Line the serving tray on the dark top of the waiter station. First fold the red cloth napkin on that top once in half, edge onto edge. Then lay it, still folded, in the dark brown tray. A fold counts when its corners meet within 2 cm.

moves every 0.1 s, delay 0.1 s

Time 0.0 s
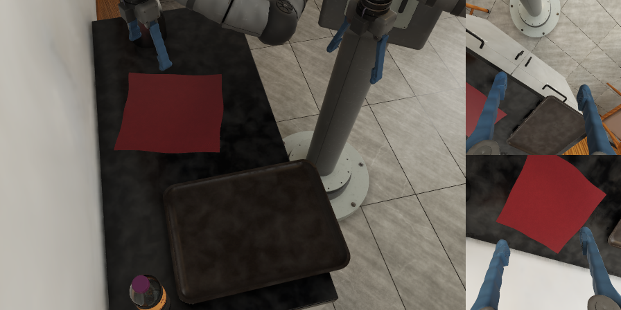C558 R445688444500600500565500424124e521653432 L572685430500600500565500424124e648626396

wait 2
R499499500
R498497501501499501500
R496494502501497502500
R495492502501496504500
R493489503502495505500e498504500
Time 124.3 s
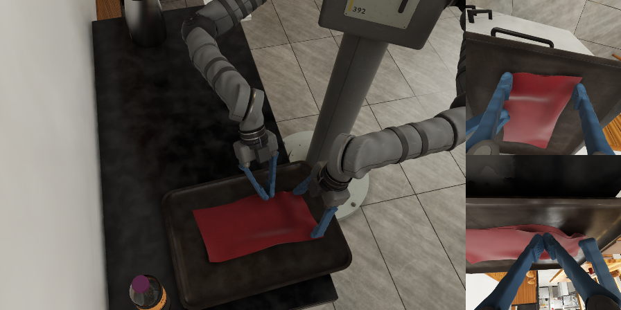C558 R520738365521584450591501541000e474697474 L545739354481598494528500404107e634681391

R500501500
hold
hold
hold
R484496498499501499500 L501486500
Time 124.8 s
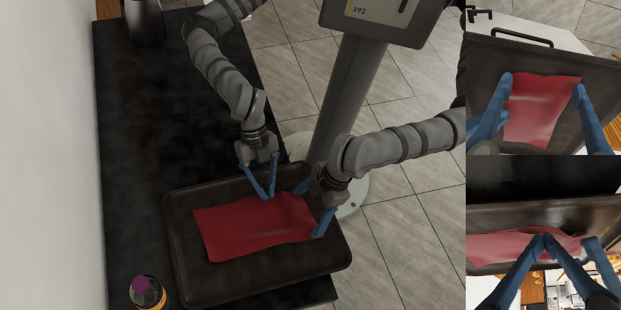C558 R520739365521584450592500539000e474697474 L545739354481598494528500404107e634681391

R468492496497502498500 L504473499
R454490495496503498500 L508462498
R451492494495503498500 L512462498
R450496494495504498500e490497516 L517463497
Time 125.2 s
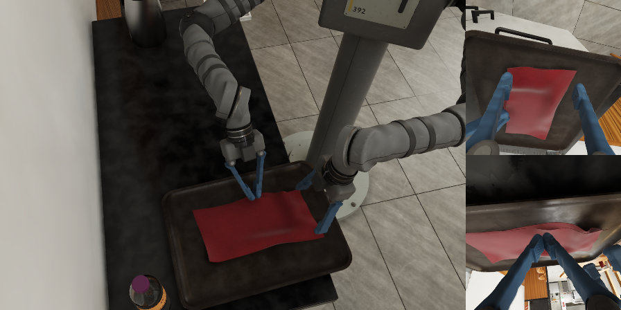C558 R508736364521582446593500536000e471696478 L547729354480598494528500404107e636675390

R450500494495504498500 L521464496
R450504494495504498500 L527466496
R453506494495503498500 L529469495
R467505496496503499500 L522479496
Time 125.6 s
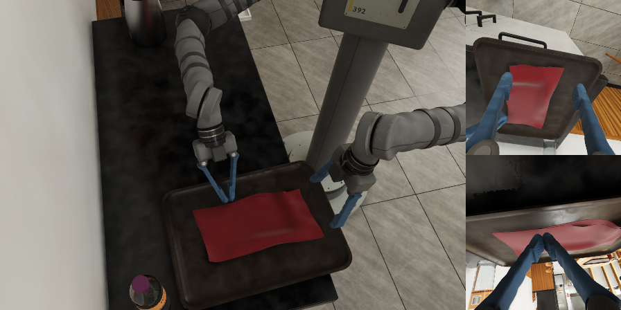C558 R491737361521578441595499532000e469696483 L556717352480598494528500404107e644669387

R482503499
L503497500
R499500500
hold
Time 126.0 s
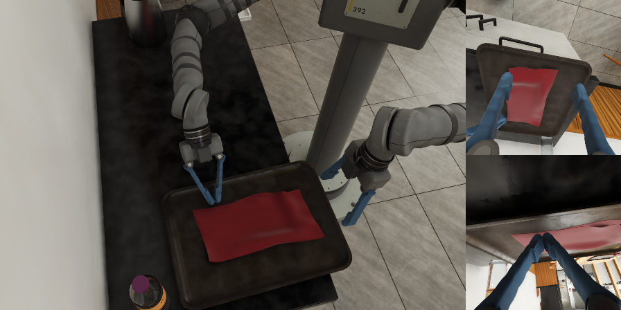C558 R486737361520577439595499531000e469697484 L559714352481598494528500404107e647667387

hold
hold
R518491503500499500513
R537483507500498500540
R553480510500498500540
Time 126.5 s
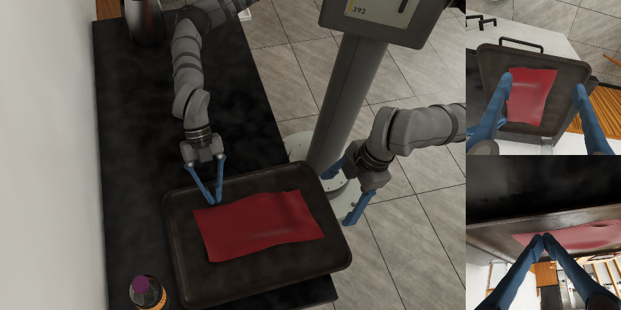C558 R489736362520577439595499531000e469696484 L559714352481598494528500404107e647667387

R558484511500498500540
R560490511500499500540
R561494511500499500540
R562498511500498500540
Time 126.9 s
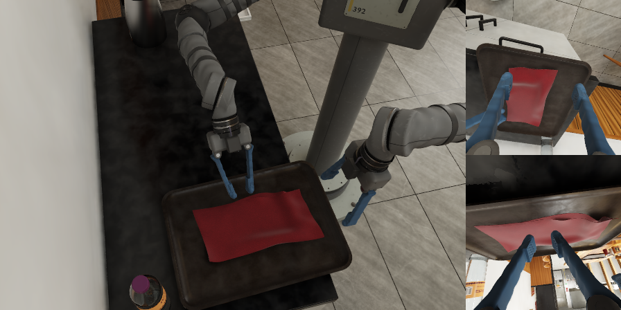C558 R509731365521576439595500533047e470697482 L559714352481598494528500404107e647667387

R561500511500498500540e514514485
R562502511500498500540e522527483
R561503511500499500525e530537481
R561505512500499500500e535541481
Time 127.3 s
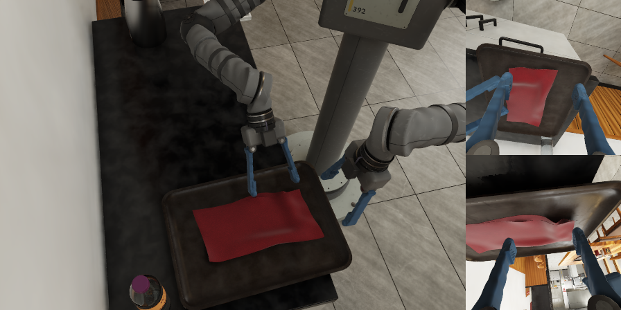C558 R530731369522577439594501534120e476705477 L559714352481598494528500404107e647667387

R557506511500498500500e535537483
R541505508e526525488
hold
hold
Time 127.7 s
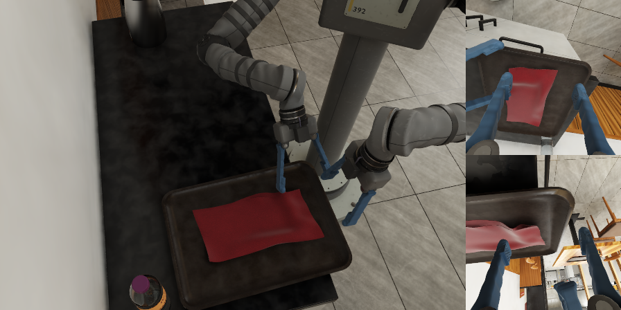C558 R548732373523577440593501536120e485715473 L559714352481598494528500404107e647667387

hold
hold
R498484510
R495468520
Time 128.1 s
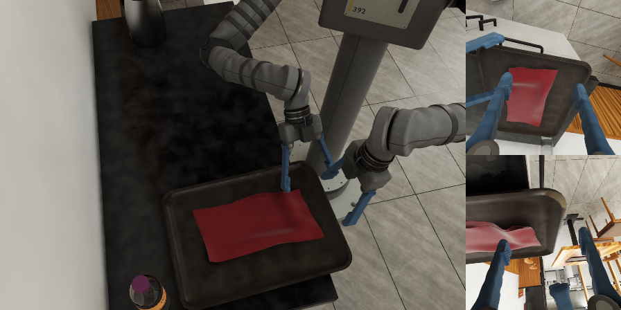C558 R548732373523577440593500536120e485714473 L559714352481598494528500404107e647667387

R493455528e485481503
R493453529e485480502
R494452528501500500500
R495453526
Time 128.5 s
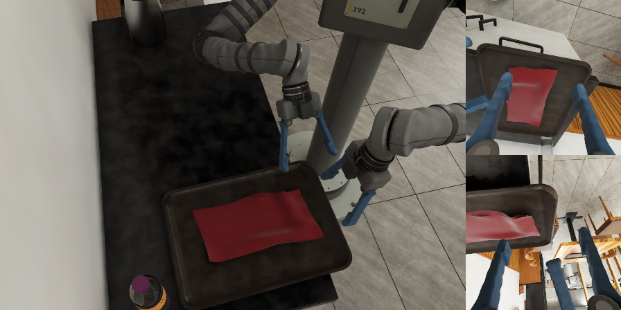C558 R545714384523576440593501536120e480708474 L559714352481598494528500404107e647667387

R496466518
hold
hold
hold
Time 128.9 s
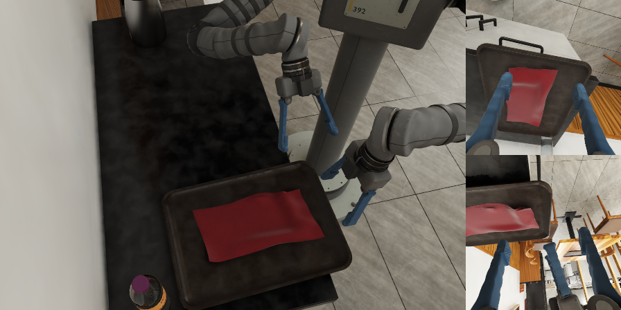C558 R545707387523577440593500536120e477702473 L559714352481598494528500404107e647667387

hold
hold
hold
hold
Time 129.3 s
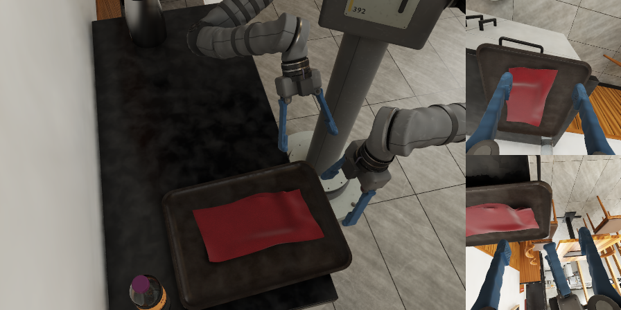C558 R545707387523577440593500536120e477702473 L559714352481598494528500404107e647667387

hold
hold
hold
hold
